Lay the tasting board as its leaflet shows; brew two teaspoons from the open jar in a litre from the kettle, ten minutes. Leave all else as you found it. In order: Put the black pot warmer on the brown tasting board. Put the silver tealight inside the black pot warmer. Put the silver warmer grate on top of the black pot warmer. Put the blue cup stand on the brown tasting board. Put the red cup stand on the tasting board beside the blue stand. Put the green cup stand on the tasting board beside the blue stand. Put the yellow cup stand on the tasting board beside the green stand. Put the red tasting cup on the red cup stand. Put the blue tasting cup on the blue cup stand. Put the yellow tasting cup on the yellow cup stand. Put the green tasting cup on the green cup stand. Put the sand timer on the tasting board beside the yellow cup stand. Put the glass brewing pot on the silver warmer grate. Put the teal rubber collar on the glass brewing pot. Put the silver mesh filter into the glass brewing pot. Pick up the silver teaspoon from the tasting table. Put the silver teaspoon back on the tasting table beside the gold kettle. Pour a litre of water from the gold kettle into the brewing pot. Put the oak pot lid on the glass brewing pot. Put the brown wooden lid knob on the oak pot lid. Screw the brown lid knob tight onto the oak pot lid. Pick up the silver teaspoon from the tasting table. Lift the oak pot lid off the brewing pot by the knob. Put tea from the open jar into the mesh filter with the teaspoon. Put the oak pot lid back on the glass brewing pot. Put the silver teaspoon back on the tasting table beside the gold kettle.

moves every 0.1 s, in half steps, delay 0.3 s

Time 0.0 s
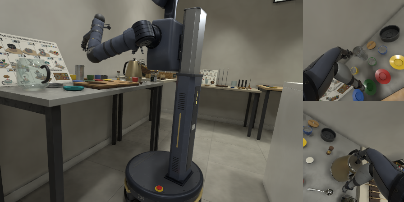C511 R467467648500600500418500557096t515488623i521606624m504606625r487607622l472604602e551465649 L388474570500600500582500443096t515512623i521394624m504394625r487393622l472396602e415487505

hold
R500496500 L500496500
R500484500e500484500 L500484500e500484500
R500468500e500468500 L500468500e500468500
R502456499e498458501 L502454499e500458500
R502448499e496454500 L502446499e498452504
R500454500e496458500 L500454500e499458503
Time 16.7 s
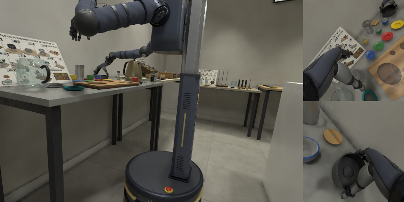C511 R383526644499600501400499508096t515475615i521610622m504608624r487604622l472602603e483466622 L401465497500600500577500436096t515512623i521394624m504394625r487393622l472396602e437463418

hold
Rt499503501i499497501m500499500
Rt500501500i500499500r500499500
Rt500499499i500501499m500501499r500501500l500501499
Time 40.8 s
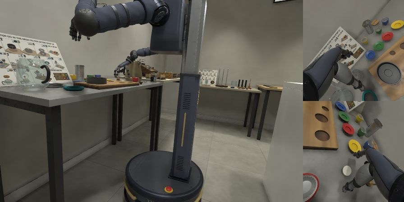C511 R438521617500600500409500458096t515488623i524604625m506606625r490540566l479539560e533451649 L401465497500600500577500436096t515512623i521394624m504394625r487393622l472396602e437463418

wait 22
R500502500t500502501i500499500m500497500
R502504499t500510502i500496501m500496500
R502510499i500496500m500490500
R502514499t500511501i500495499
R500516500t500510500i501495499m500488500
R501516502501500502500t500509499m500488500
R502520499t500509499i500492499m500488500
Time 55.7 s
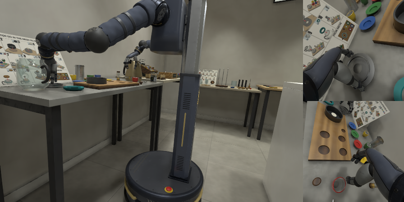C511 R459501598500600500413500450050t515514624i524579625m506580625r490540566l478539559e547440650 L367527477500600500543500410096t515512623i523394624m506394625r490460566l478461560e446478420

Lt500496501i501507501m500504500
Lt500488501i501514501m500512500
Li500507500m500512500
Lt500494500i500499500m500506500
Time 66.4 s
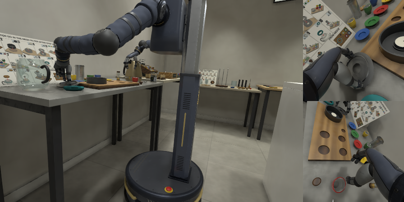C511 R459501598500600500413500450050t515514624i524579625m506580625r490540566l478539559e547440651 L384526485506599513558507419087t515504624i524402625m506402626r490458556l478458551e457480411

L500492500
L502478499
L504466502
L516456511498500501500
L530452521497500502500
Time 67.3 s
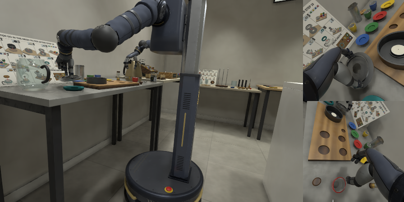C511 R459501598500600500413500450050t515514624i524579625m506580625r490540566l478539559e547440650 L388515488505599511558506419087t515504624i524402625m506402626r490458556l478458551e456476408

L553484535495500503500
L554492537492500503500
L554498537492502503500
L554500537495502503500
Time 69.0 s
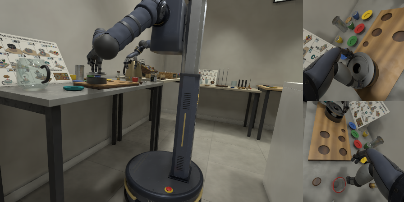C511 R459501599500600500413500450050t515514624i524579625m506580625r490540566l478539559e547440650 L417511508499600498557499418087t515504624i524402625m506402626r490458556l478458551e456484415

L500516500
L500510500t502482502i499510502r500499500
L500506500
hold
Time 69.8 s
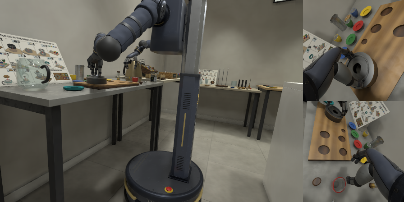C511 R459501598500600500413500450050t515514624i524579625m506580625r490540566l478539559e547440650 L417516508495600497557500418087t516504625i524402625m506402626r490457556l478458551e458485415

R526496571 L502494499t500502500i500498500m500498500
R521502560 L500476500t500503500i500497500m500497500
R515506538 L498460501t500504499i500496499m500496500
R507506519 L488466507500502500500t500505499i500495499m500494500r500502503l501502503
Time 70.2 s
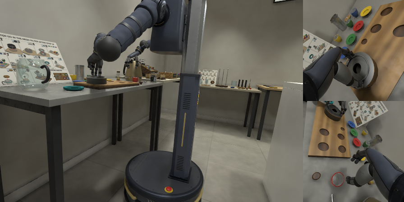C511 R462500607500600500413500450050t515514624i524579625m506580625r490540566l478539559e556435649 L417516508495600497557500418090t516506624i524401625m506401626r490457556l478458551e458485415

L474480514502504499500t499502499i500497499m500496500r500503504l500501503
L452488528501506497500t499501500r500502507l501502505
L432490538501508497500m500501500l500501503
L422496545501508497500r500501503
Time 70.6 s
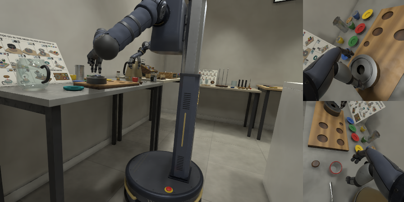C511 R465501615500600500413500450050t515514624i524579625m506580625r490540566l478539559e559433649 L415509509495600497556501417096t516511624i524395625m506395626r490458558l478459553e454484417

L418506547503508498500i500501500r500500502l500500502
L420522546503510498500r500500502
L425536542502510499500
L434550537502510499500r500500502l501500502
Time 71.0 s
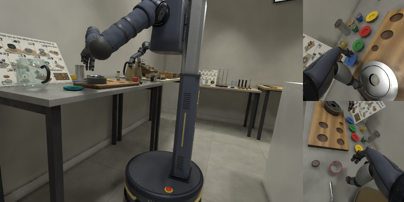C511 R464501615500600500413500450050t515514624i524579625m506580625r490540566l478539559e559433649 L402508516497600498552500415096t515511623i524395624m506395626r490460563l478460556e446484427

L445556532502508499500
L462546522502506499500
L477532512
L489516505501502502500
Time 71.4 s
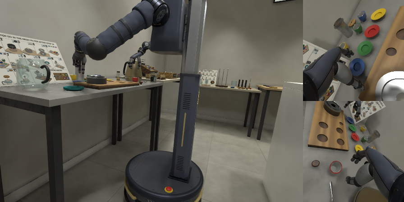C511 R464501615500600500413500450050t515514624i524579625m506580625r490540566l478539559e559433649 L386515525499600499545500411096t515511623i524396624m506395626r490460565l478460558e439484440

hold
hold
hold
L502510499t500498501i500501501m501502500
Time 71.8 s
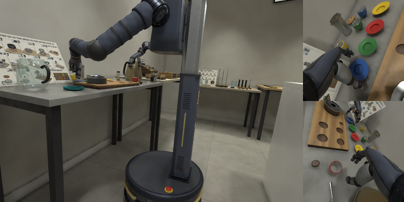C511 R464501615500600500413500450050t515514624i524579625m506580625r490540566l478539559e559433649 L380522529500600500542500409096t515511623i524396624m506395626r490460566l479461559e437485445

L501520497502500499500t500496501i500503501m501503500
L499524498503500501500t500494502i500505501m500501500r500500499
L500522500t500490502i499506501m500502500r500500498l500500498
L500514500t500498500i499500500m500501500r500500499l500501500
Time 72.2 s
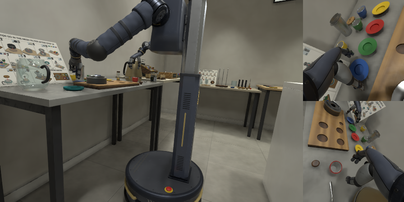C511 R464501615500600500413500450050t515514624i524579625m506580625r490540566l478539559e559433649 L380523529500600500542500409096t515511624i524396625m506396626r490460566l479461559e438485445

Lt500496501i500501501m500503500r500500499l500500499
Lt500504499i500498500m500501500r500500501l500500501
Lt500501499i500503500m500503500
Lt499494499i500509499m500511500
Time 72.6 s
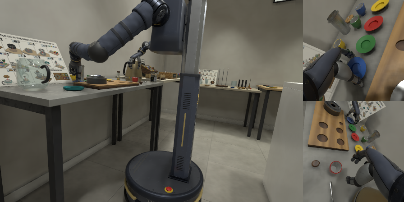C511 R464501615500600500413500450050t515514624i524579625m506580625r490540566l478539559e559433649 L380528529499600501542501409089t515504625i523401626m506399626r490460565l479461559e439487445

Lt500491499i500509499m500511500
Lt500499500i500498500m500500499
Lt500496500i500499500m500500499r500500499l501500499
L500500500502500499500t500491501i500502501m500503500r500500497l501500497
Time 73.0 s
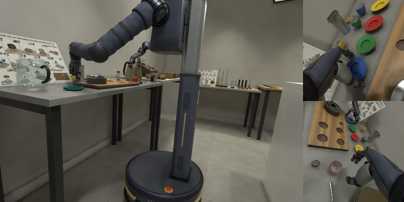C511 R464501615500600500413500450050t515514624i524579625m506580625r490540566l478539559e559433649 L380527529499600501542501409078t515500625i523408626m506406626r490460566l478461559e439487445

Lt500486500i500508500m500508500
Lr500500497l501500497
Lr500500497l501500498
Lt500488500m500507500l500500498
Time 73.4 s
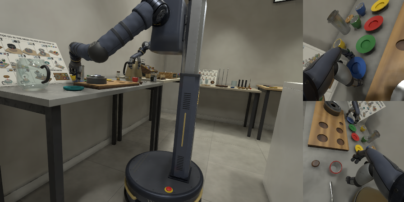C511 R464501615500600500413500450050t515514624i524579625m506580625r490540566l478539559e559433649 L380527529500600502542502409074t515496625i523407626m506407625r490460564l479461557e439487445

Lr500500497l500500498
Ll500500498
Lt501488500r500499497l500499498
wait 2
L500498500r500499499l500499499
L500492500
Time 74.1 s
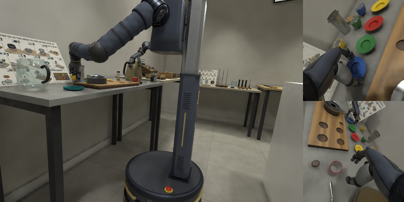C511 R464501615500600500413500450050t515514624i524579625m506580625r490540566l478539559e559433649 L380528529500600502542502409073t515496625i524408626m507408625r490460558l479460553e439487445

L503480501
L507468503r500499499l500499499
L529454512
L555444524
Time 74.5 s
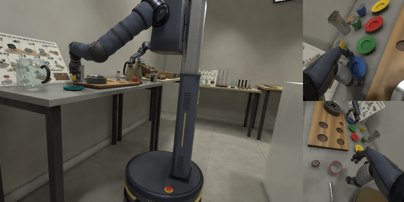C511 R464501615500600500413500450050t515514624i524579625m506580625r490540566l478539559e559433649 L380526529500600502542502409073t516496625i524408626m507408625r490459557l478459552e439486445

L578454534r499499499
L588472539
L592486541
L592492541
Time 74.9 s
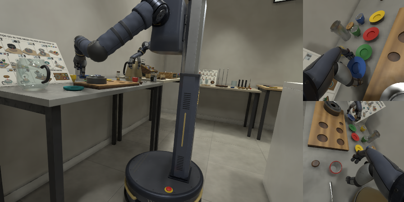C511 R464501615500600500413500450050t515514624i524579625m506580625r490540566l478539559e559433649 L391515534499600502542502409073t516496625i524408626m507408625r490458556l478458551e439487444

L594496540
L595498542
L595498542
L592498541
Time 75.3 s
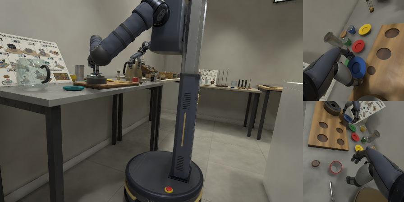C511 R464501615500600500413500450050t515514624i524579625m506580625r490540566l478539559e559433649 L411513543500600502542502409073t516496625i524408626m507408625r490457556l478458551e443491448

L592500541
L594502540
L594504540
L592508541
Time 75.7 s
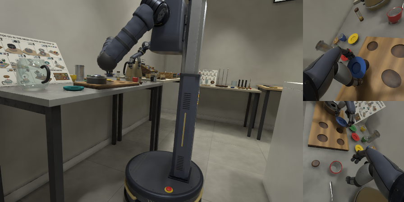C511 R464501615500600500413500450050t515514624i524579625m506580625r490540566l478539559e559433649 L429513551500600502542502409073t516496625i524408626m507408625r490457556l478458551e447496453

L589514541
L582518536
L558518525
L535516514
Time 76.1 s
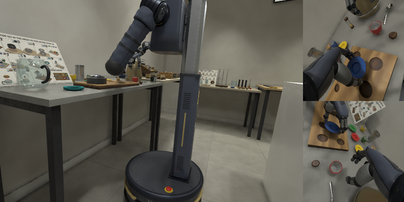C511 R464501615500600500413500450050t515514624i524579625m506580625r490540566l478539559e559433649 L450515560500600502542502409073t516496625i524408626m507408625r490457556l478458551e454501464

L516510507
hold
hold
hold
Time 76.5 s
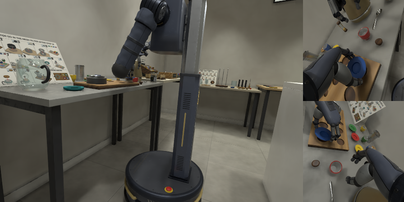C511 R464501615500600500413500450050t515514624i524579625m506580625r490540566l478539559e559433649 L461519565500600502542502409073t516496625i524408626m507408625r490457556l478458551e461505470

L499502498499500503500
L501506497497500507500
L502512496496500509500
L503516498497500511500
L502518499
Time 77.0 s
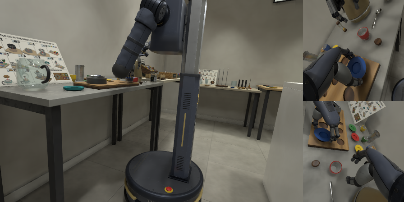C511 R464501615500600500413500450050t515514624i524579625m506580625r490540566l478539559e559433649 L461519565497600501542502409073t516496625i524408626m507408625r490457556l478458551e461505470

L500516500
L499512498
L499508498
hold
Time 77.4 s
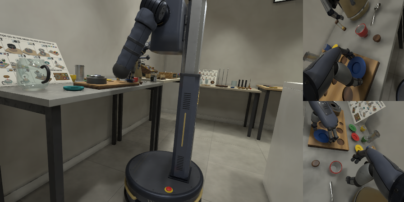C511 R465501615500600500413500450050t515514624i524579625m506580625r490540566l478539559e559433649 L461523565493600499542503409073t516496625i524408626m507408625r490457556l478458551e462505470

hold
Lt500491500m500505499
Lt500497500i500502500m500502500
Lt500501500i500499500m500499500
Lt500502500i500497500m500498500
Lt500503500i500496500m500497500
Lt500504500i500496500m500496500
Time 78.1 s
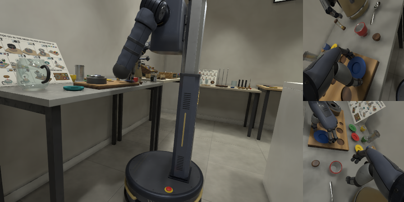C511 R464501615500600500413500450050t515514624i524579625m506580625r490540566l478539559e559433649 L461524565493600500542503409077t515498624i524406626m507406625r490457556l478458551e462506469

Lt500508500i500494500m500493500r500500503l501502503
Lr500501504l500501503
Lr500502507l500501504
Lr500501504l500501502
Lr500500504l501502504
L500498500r500500502
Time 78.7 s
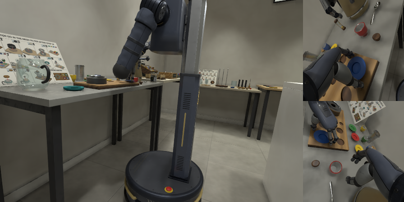C511 R464501615500600500413500450050t515514624i524579625m506580625r490540566l478539559e559433649 L461524565493600500542503409091t515506624i524400626m507400625r490458558l478459553e462506469

L500494500r500500502l501501503
L500476500r500500502
L497458499t500501500l500500502
L487464501r500501501
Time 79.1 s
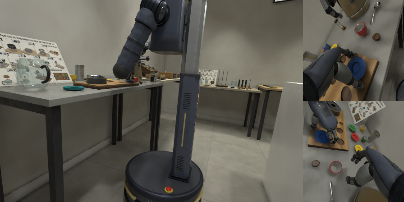C511 R464501615500600500413500450050t515514624i524579625m506580625r490540566l478539559e559433649 L461524565493600499542503409093t515507624i524399626m507399625r490459564l478461557e462506469

L470478505499502498500i500499500
L440484510499504498500
L414486514501506497500t500501500i500499500m500498500
L400490513500506496500i500499500
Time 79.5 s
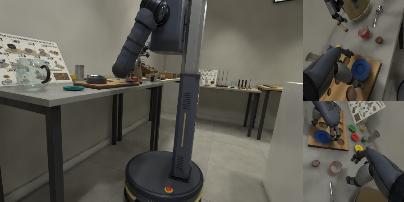C511 R465501615500600500413500450050t515514624i524579625m506580625r490540566l478539559e559433649 L459517565493600500542503409094t515508624i524399626m507399625r490460566l478461560e459504472

L395494514500508496500t500501500i500499500
L394498515501510497500t500501500
L394502515501508497500t500502499i500499499m500498500
L394506515502508496500
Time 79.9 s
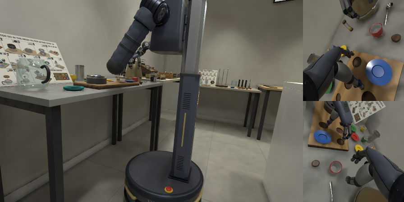C511 R464501615500600500413500450050t515514624i524579625m506580625r490540566l478539559e559433649 L440514568495600499538501407096t515509624i524397625m507397625r490460566l478461560e449498472

L396514516502510496500t500501500
L403524514501508497500
L413530512502506499500
L437530509500504500500
